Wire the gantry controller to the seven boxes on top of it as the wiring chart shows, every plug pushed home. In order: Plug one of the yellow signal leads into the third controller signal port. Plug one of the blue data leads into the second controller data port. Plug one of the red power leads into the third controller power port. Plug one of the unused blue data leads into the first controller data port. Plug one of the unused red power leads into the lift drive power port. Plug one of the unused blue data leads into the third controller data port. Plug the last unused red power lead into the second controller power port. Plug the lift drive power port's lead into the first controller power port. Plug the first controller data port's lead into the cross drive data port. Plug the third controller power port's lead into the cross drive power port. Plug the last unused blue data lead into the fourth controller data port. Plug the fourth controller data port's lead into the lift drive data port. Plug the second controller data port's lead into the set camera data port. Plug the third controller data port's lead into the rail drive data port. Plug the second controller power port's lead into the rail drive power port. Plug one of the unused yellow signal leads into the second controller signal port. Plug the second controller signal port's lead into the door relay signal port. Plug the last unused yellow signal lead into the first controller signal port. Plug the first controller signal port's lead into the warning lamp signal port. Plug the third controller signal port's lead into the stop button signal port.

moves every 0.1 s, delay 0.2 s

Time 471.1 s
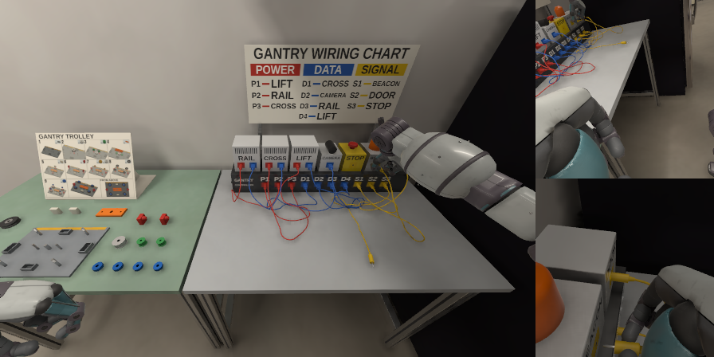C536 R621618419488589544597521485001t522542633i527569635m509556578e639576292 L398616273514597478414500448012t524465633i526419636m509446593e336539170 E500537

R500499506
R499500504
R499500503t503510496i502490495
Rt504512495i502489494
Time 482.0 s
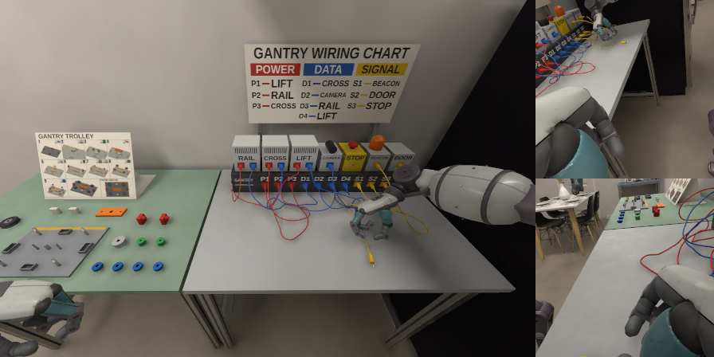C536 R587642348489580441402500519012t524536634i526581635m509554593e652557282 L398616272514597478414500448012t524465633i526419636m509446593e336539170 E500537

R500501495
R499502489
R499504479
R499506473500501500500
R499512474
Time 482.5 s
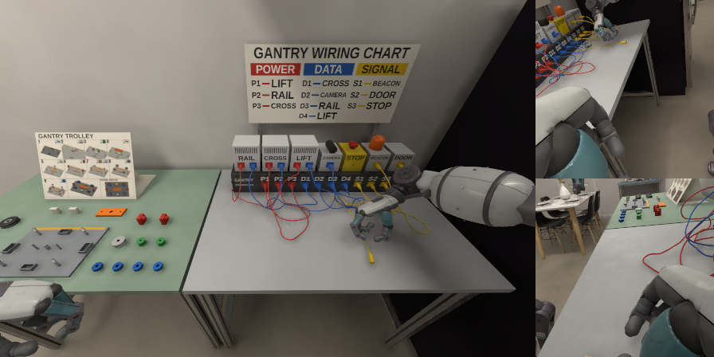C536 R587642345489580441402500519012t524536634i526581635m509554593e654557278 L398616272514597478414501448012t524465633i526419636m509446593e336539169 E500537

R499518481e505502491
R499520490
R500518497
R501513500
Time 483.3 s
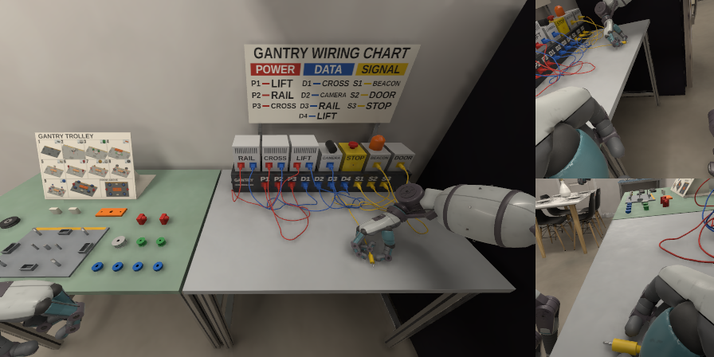C536 R587652335488580441402500519012t525536633i526581635m509554593e656560274 L398616273514597478414500448012t524465633i526419636m509446593e336539170 E500537

hold
Rt499501500i500497500
Rt499503500i500495500
hold
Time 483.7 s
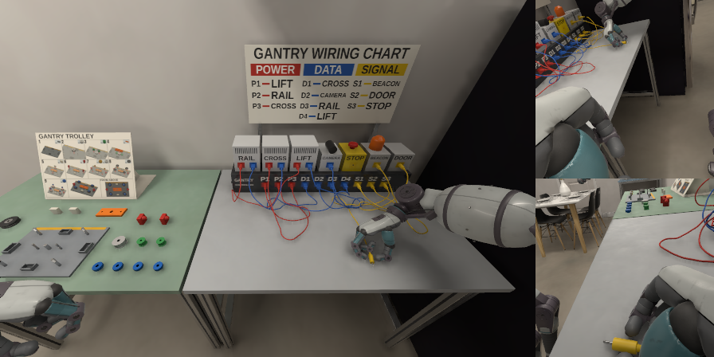C536 R587652335489580441402500519011t525536633i526581635m509554593e656560275 L398616273514597478414501448012t524465633i526419636m509446593e336539170 E500537

Ri501495500
Rt499502500i501495500
hold
Rt498503500i500495500
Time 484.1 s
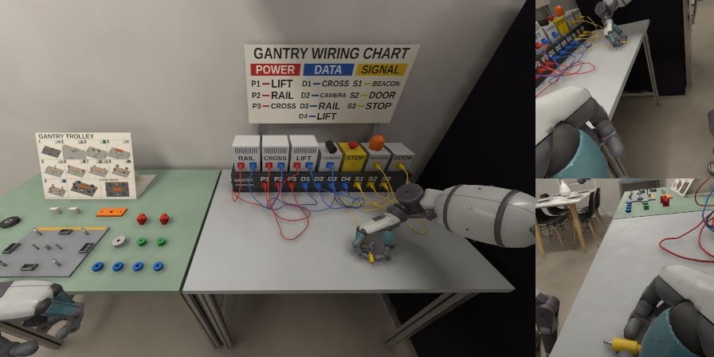C536 R587652335488580441402500519006t525539633i527575635m509554593e656560275 L398616273514597478414501448012t524465633i526419636m509446593e336539170 E500537

Rt498503501i500496501
Ri499500500
Rt499506498i501494497m500500498
Rt501512494i503488493m500499496
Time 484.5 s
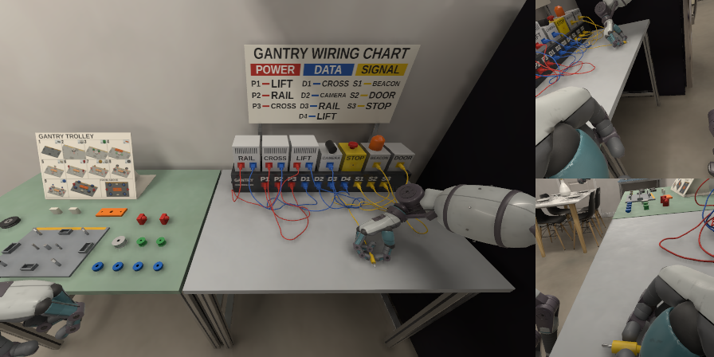C536 R587652335488580441402500519002t525540633i527571636m509554593e656560275 L398616273514597478414501448012t524465633i526419636m509446593e336539170 E500537

Rt502518491i504483490
Rm500500496
Ri503483490m500500496
Rm500500496
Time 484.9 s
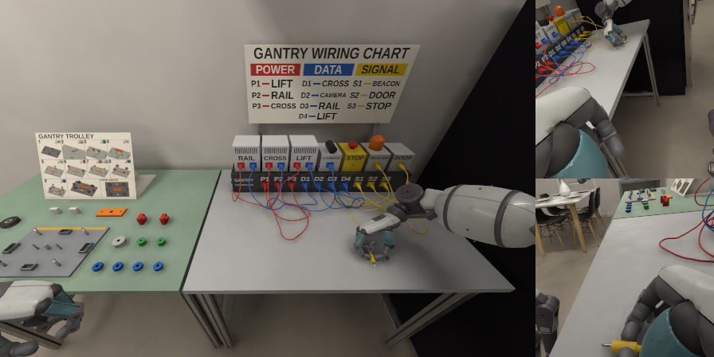C536 R587652335488580441402500519000t526542632i527569635m509553589e656560274 L398616273514597478414500448012t524465633i526419636m509446593e336539170 E500537

R500498500t501518491m500500496
R500495500m500500496
R500491500t501516492i503485491m500500496
R499486500t501512494i502488493m500500496
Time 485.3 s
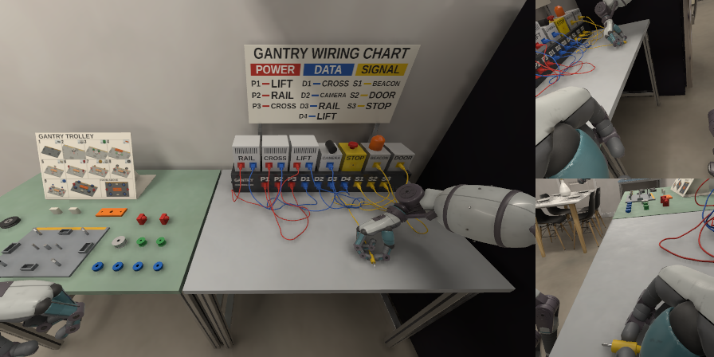C536 R587652335488580441402500519000t525542633i528569635m509554584e656560274 L398616272514597478414500448012t524465633i526419636m509446593e336539170 E500537

R500484501500502500500t501508496i502492496m500500496
R501483503500506500500m500501497
R503479507500513500500m500502498
R504470512500520501500e514486475
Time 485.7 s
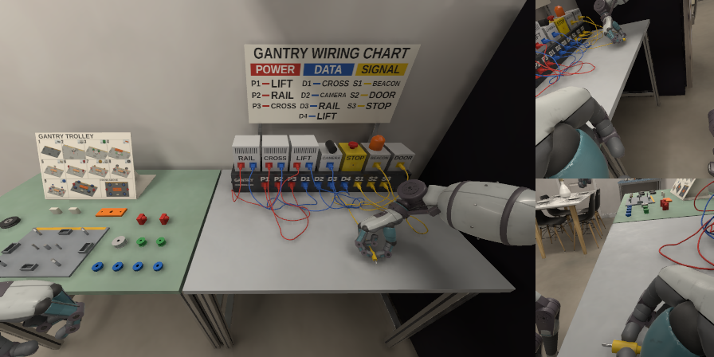C536 R587646336487580441402500522000t525542633i528569635m509554579e658558271 L398616273514597478414501448012t524465633i526419636m509446593e336539170 E500537

R506467515501525501500t500509496m500501500
R507470517501528500500t501511495i502490494
R507478517502529500500t501513494i502488493
R506482518502530500500t502515493i502486492
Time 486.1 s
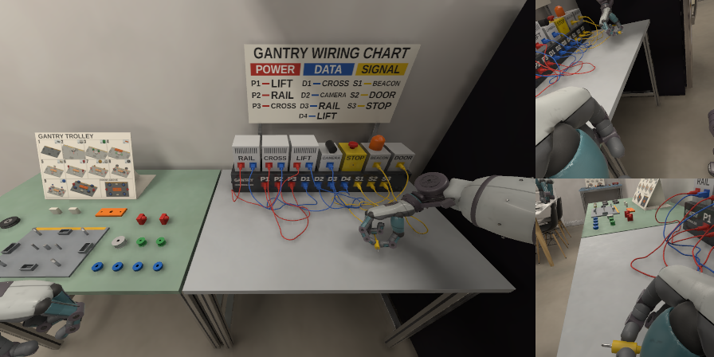C536 R588634341470580448413500549000t525542633i528569635m509556578e664552260 L398616273514597478414501448012t524465633i526419636m509446593e336539170 E500537

R505486518503530500500t502516492i501485491
R505489518503530500500t502518491i501483490
R506491518503529499500t502518490
R506493518503529498500t503519490i500482489
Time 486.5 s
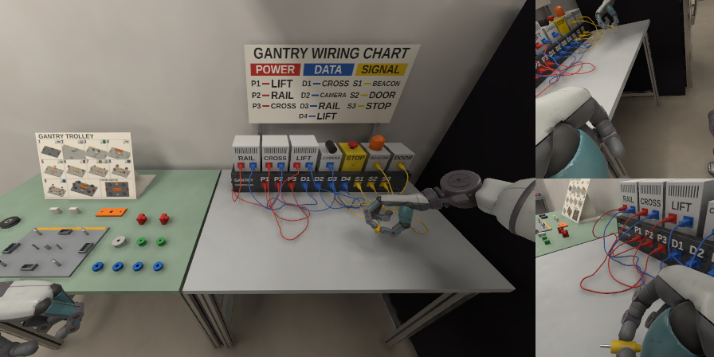C536 R589628349454581463437499577000t525542633i532569635m509556578e668550249 L398616273514597478414501448012t524465633i526419636m509446593e336539170 E500537

R504494517503528498500e505492480
R503495515502524499500
R502494514502521499500
R502497513502519498500
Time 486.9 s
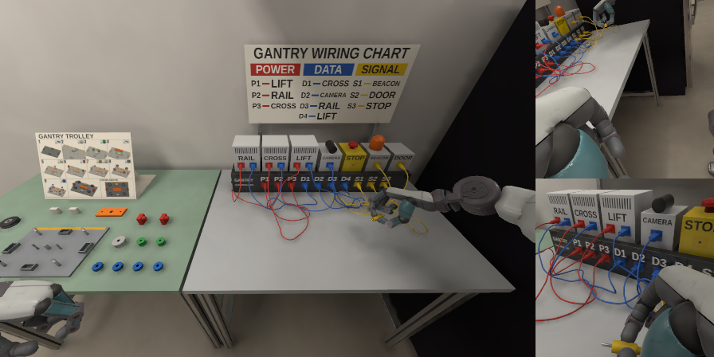C536 R591624358445583489477498597000t524542633i528569636m509556578e671547239 L398616273514597478414501448012t524465633i526419636m509446593e336539170 E500537

R502497512502518498500
R502498511501518498500
R501498511501518498500
R501498512501518498500
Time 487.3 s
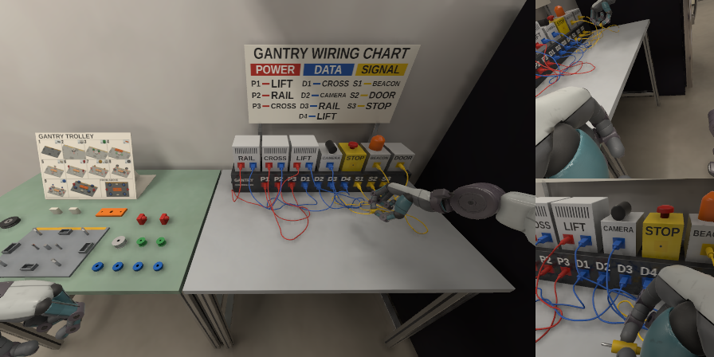C536 R592623364446584505504496600000t524542633i528569636m509556578e671547237 L398616273514597478414500448012t524465633i526419636m509446593e336539170 E500537

R501498512501519498500e498507506
R502498514501521498500
R502499517501525497500
R501497520501528497500
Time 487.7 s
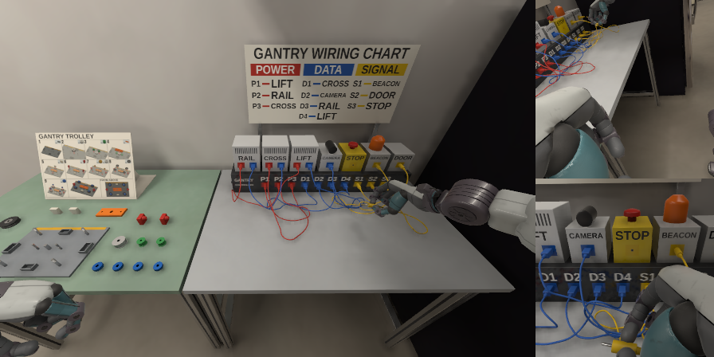C536 R593622369450585518527496596000t525542633i528569636m509556578e671548238 L398616273514597478414500448012t524465633i526419636m509446593e336539170 E500537

R500495520501530496500
R500494519500530496500
R500493519499530497500
R500495520499530497500e479505552
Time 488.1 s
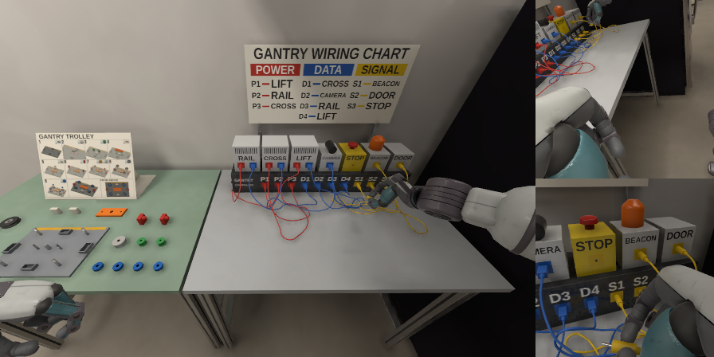C536 R594621377463586535561494579000t525542633i528569636m509556578e669551248 L398616273514597478414500448012t524465633i526419636m509446593e336539170 E500537

R499494521499530496500e475502556
R499494523498529496500e470503558
R499495527498530497500e466503559
R499496531498528497500
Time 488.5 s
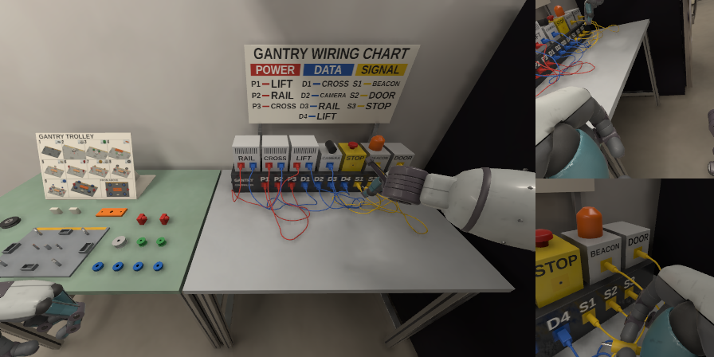C536 R595617386485587547590492543000t525542633i528569636m509556578e658553273 L398616273514597478414500448012t524465633i526419636m509446593e336539170 E500537

R499499534498523497500
R500502535498518498500
R499505532499512499500
R499504528500507499500e477502524
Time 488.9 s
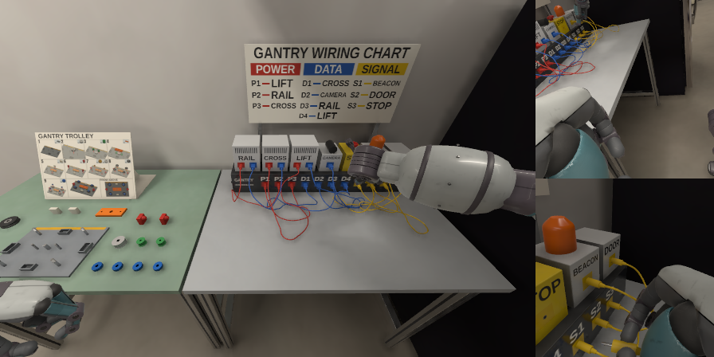C536 R596616399504588547599491509000t525543633i528569636m509556578e644555293 L398616272514597478414500448012t524465633i526419636m509446593e336539170 E500537

R499502523
R499499519
R500502512
R500500507t503517492i502484490
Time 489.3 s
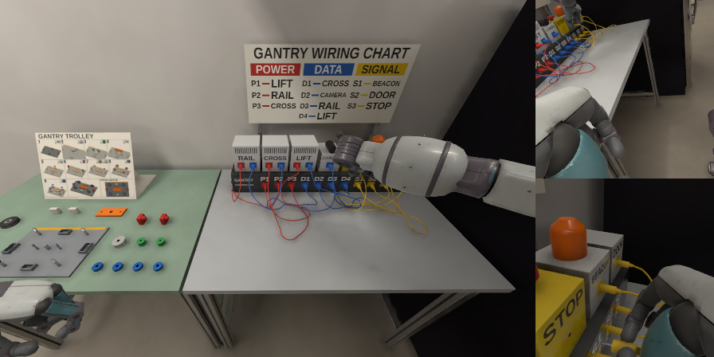C536 R596617411509589546600490500000t525543633i528569636m509556578e636556300 L398616273514597478414500448012t524465633i526419636m509446593e336539170 E500537

R501500503t503513494i501488493m500500499
R500500501t503509496i501491495
Ri501491495
Rt502509496m500500501
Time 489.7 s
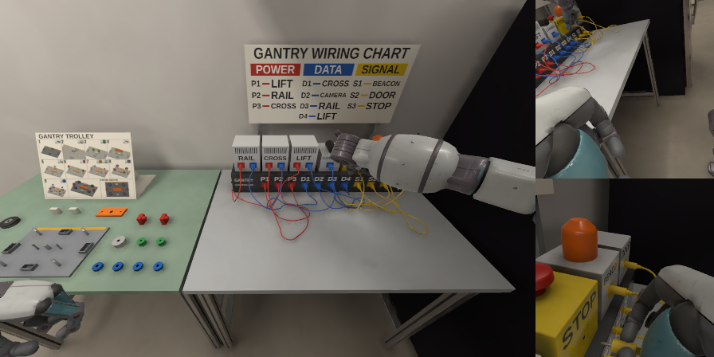C536 R596618413509588546600490500000t525543633i528569636m509556578e635556301 L398616273514597478414500448012t524465633i526419636m509446593e336539170 E500537

hold
hold
R500500501
R499500504499501500500
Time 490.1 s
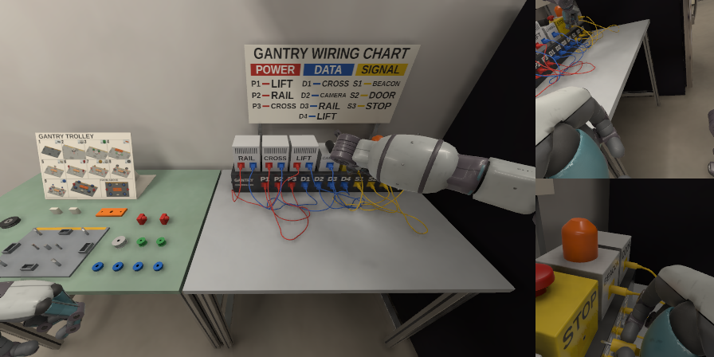C536 R596618414509588546600490500000t526542633i528569636m509556578e635557301 L398616273514597478414500448012t524465633i526419636m509446593e336539170 E500537

R498499507497501500500
R498499509496501500500
R498499509497501500500
R499499508498501499500
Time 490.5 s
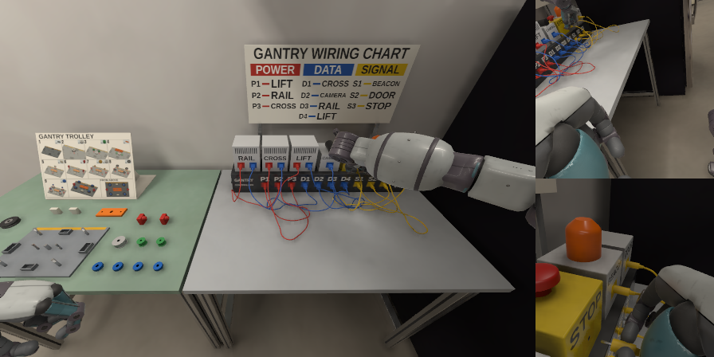C536 R595617416509590543600490499000t526542633i528569636m509556578e632556304 L398616273514597478414500448012t524465633i526419636m509446593e336539170 E500537

R499499507
R500500507
R500501506e497497503
Ri501490494
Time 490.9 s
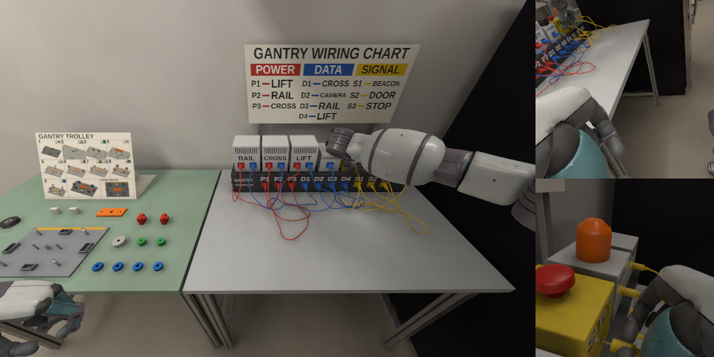C536 R595617419511591541599489498000t526542633i528569636m509556578e629557306 L398616273514597478414500448012t524465633i526419636m509446593e336539170 E500537

R500500502t501512494i501488493
Rt502514493i503487492
Rt502512495i503488494
Rt500514493i503486492
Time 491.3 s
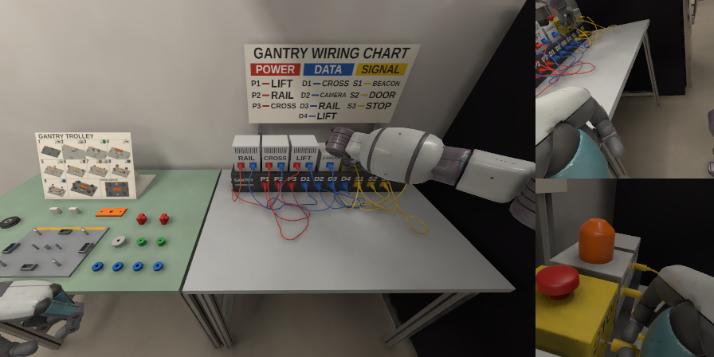C536 R595617420511591541599489498000t526543633i527569636m509556578e629555307 L398616272514597478414501448012t524465633i526419636m509446593e336539170 E500537

R497500503t500516492i499484490
R497500506t501518490i499482488
R496500507t502518490i497482488
R498501506i502481487
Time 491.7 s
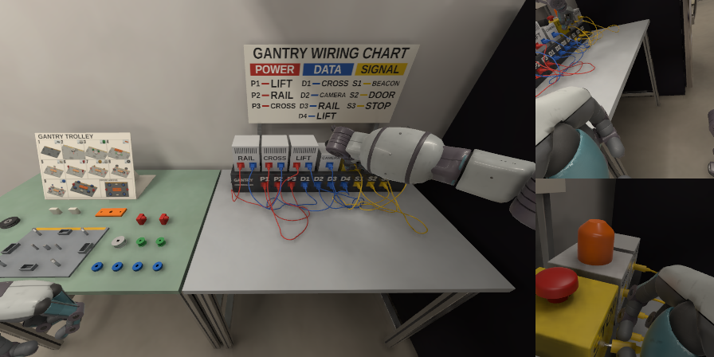C536 R595617420511590541599489498000t524543633i531570637m509556578e628556307 L398616273514597478414500448012t524465633i526419636m509446593e336539170 E500537

R499501506
R499500508
R499500509
R499500510
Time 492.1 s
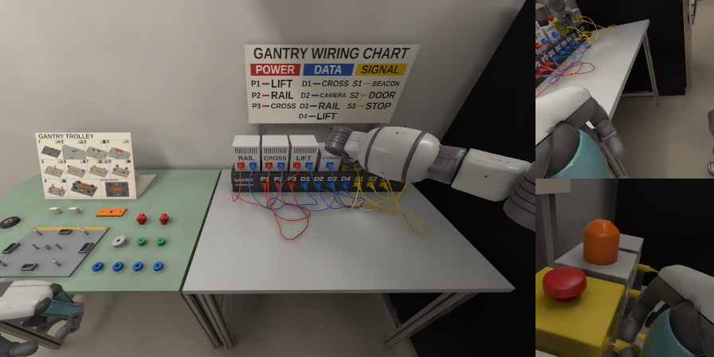C536 R595617423511591541599489498000t522544633i528570637m509556578e626556309 L398616273514597478414500448012t524465633i526419636m509446593e336539170 E500537

R499501510
R499501510
hold
hold
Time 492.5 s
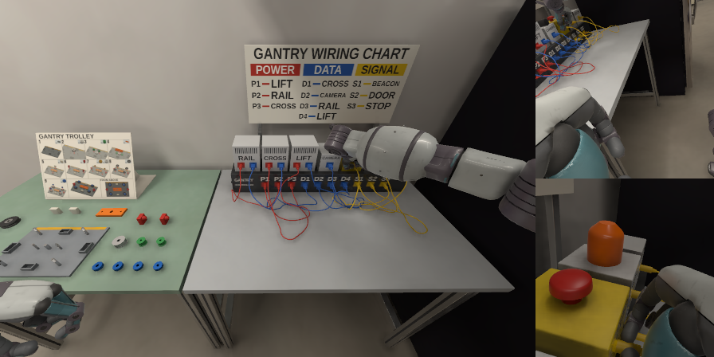C536 R595617424511591541599489498000t521544633i528570637m509556578e626556310 L398616273514597478414501448012t524465633i526419636m509446593e336539170 E500537

hold
R499501506t503509496i501490494
R498501505t501500500i500499500
Rt500499500i500501500
hold
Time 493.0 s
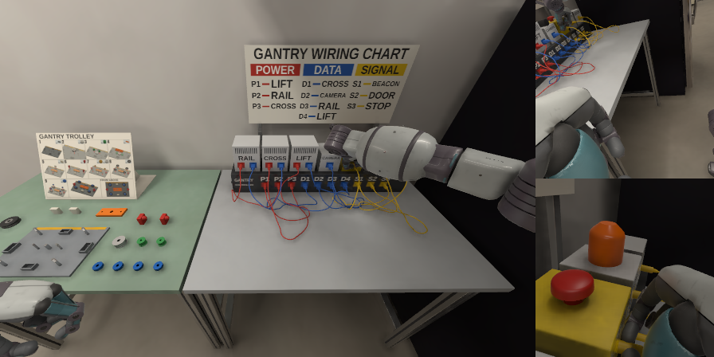C536 R595617425511590541599489498000t519544632i527570637m509556578e626556310 L398616273514597478414501448012t524465633i526419636m509446593e336539170 E500537

Rt500498500i500501500
Rt500498500i500501500
Rt500494500i500505500m500500501
Rt502494500i499510499m500499506
Rt503496501i499510499m500500507
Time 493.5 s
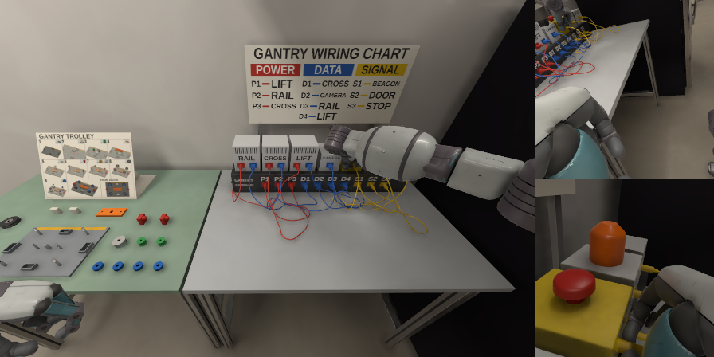C536 R595617425511590541599489498002t520542632i527572636m509556578e625556310 L398616273514597478414501448012t524465633i526419636m509446593e336539170 E500537

Rt504499501i499509500m500500507
Rm500500507
R501497501m500499506
R501494498t501502500i499504501m500499506
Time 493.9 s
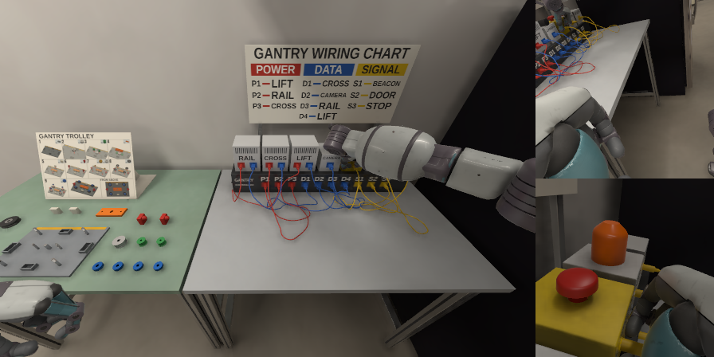C536 R595617425511590541599489498011t523537633i526581634m509555586e625556310 L398616273514597478414501448012t524465633i526419636m509446593e336539170 E500537

R501489490t501501500i499501500
R501486481t501498500
R501484472t501494500i500500501e519491485
R502485465500499501500i500501500e523490481
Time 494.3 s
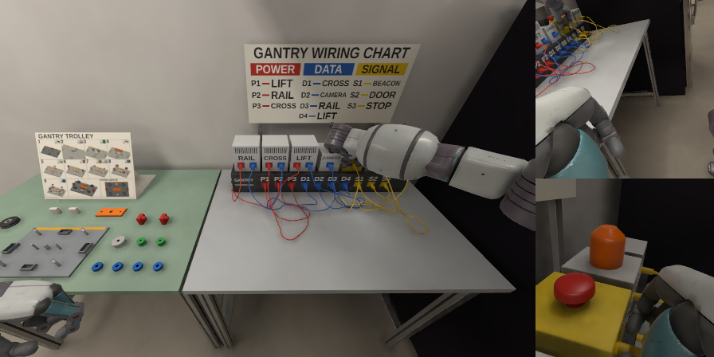C536 R595614422511590541599489498011t524538633i525584635m509554593e629555307 L398616272514597478414500448012t524465633i526419636m509446593e336539169 E500537

R502484460499496501500t500492501i500504500e528491475
R502484456498493502500t500498500i500501500e532492469
R503483454497490503500t500496500i500503500e535490463
R504482452496487503500t500499500e536489458
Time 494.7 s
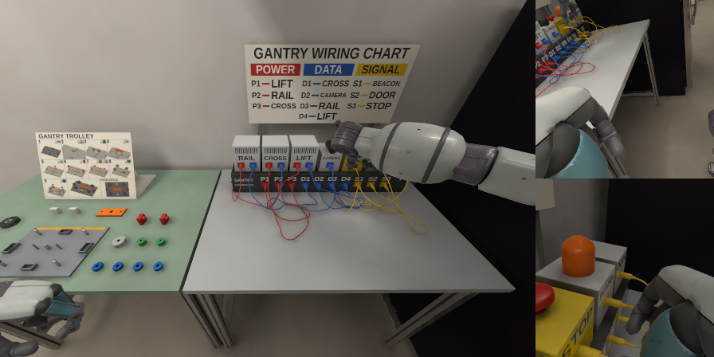C536 R595607407508590542599490502019t524531634i525586635m509554593e640551297 L398616272514597478414501448012t524465633i526419636m509446593e336539170 E500537

R503481450496484503500t500495500i499505500e536489453
R501480449496483504500t500499500i500501500e534490450
R501479449495483504500t500496500i499504500e532490448
R502479452495484503500t500498500i500501500e528491450
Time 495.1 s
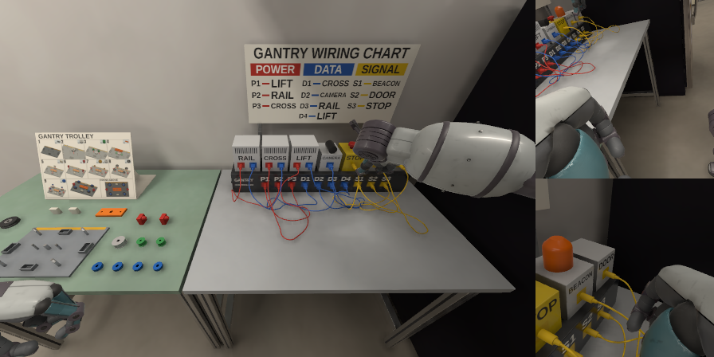C536 R596601390499592539598493519023t524528633i525588635m509554593e651548283 L398616273514597478414501448012t524465633i526419636m509446593e336539170 E500537

R503484463496487503500t500495503i499505503e520494459
R502489476497491502500t496493509i499504507
R501494489t496491514i497509514
Rt498491515i498507515
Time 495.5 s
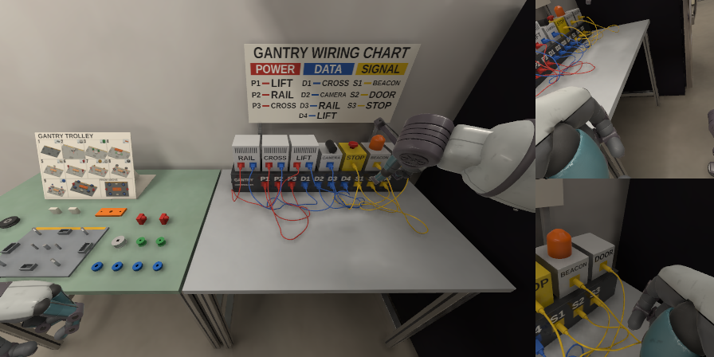C536 R596592370487594533592499540028t524525634i525592636m509554593e663544264 L398616272514597478414501448012t524465633i526419636m509446593e336539170 E500537

Rt502491511i498511511
Rt503491506i500507505
Rt502493502i500508502
Rt500495500
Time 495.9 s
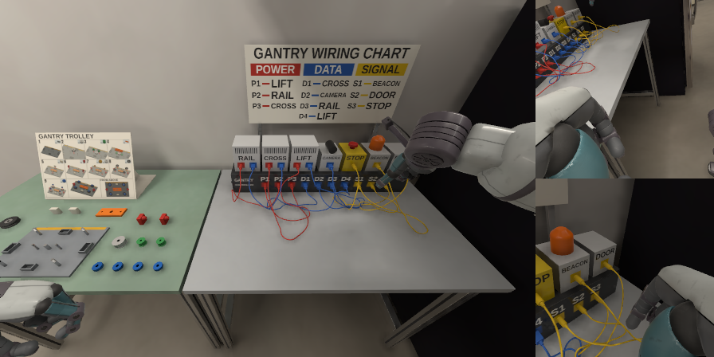C536 R596591367485594531590500543045t521513651i522603653m509554593e664544260 L398616272514597478414500448012t524465633i526419636m509446593e336539170 E500537

Rt499496500
Rt498497500
hold
Rt499500500
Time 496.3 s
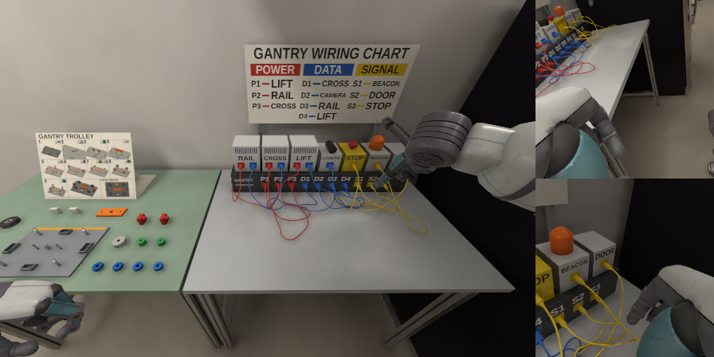C536 R596591367485594531590500543057t523505653i522611655m509554593e664544261 L398616273514597478414500448012t524465633i526419636m509446593e336539170 E500537

hold
hold
hold
hold
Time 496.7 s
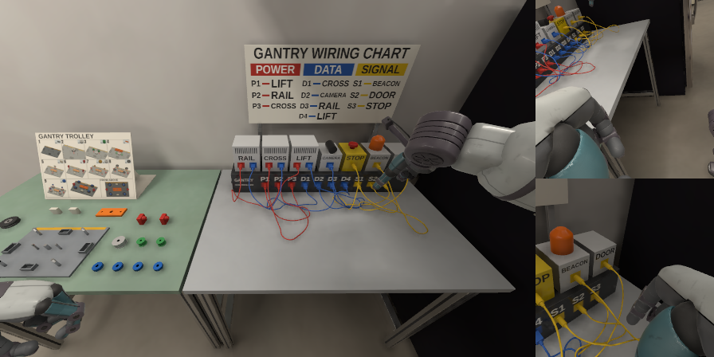C536 R596591367485594531590500543058t521504653i522611655m509554593e664544261 L398616273514597478414500448012t524465633i526419636m509446593e336539170 E500537

hold
hold
hold
hold
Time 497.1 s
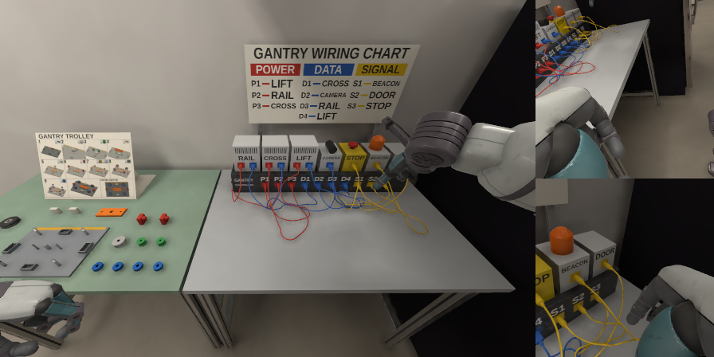C536 R596591367485594531590500543058t521504653i522611655m509554593e664544261 L398616273514597478414500448012t524465633i526419636m509446593e336539170 E500537

done
